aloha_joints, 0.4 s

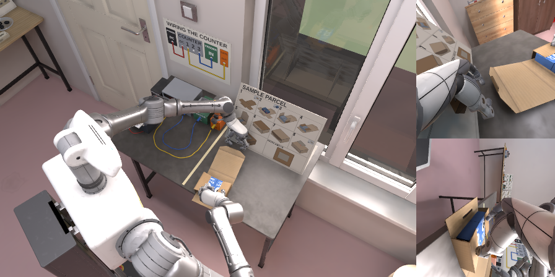R joints 23 38 -66 114 59 -28 -90, 453 22 47, 58 51 -64, -63 77 3, 50, tips 11 6 133, 16 96 135, 7 47 79, -11 44 69. L joints 51 27 -51 53 96 -60 -46, 689 137 37, -26 -12 -96, -41 91 0, 24, tips 15 -23 122, 17 -79 123, 6 -47 80, -11 -43 71. Torso joints 809. Base. Camera 51 -558 1463, 33 47 -82, 79 -62 -4
[0.892, 0.479, -0.895, 0.920, 1.681, -1.055, -0.805, 0.23, 0.015, -0.023, 0.122, 0.017, -0.079, 0.123, 0.006, -0.047, 0.080, -0.011, -0.043, 0.071, 0.400, 0.671, -1.159, 1.989, 1.033, -0.483, -1.565, 0.48, 0.011, 0.006, 0.133, 0.016, 0.096, 0.135, 0.007, 0.047, 0.079, -0.011, 0.044, 0.069, 0.809, 0.000, 0.000, 0.000]

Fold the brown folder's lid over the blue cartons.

[0.839, 0.510, -0.902, 1.049, 1.679, -1.063, -0.703, 0.23, 0.015, -0.022, 0.123, 0.017, -0.078, 0.123, 0.006, -0.047, 0.080, -0.011, -0.043, 0.071, 0.406, 0.673, -1.165, 1.981, 1.056, -0.475, -1.575, 0.47, 0.012, 0.006, 0.134, 0.016, 0.096, 0.135, 0.007, 0.047, 0.079, -0.011, 0.044, 0.069, 0.809, 0.000, 0.000, 0.000]
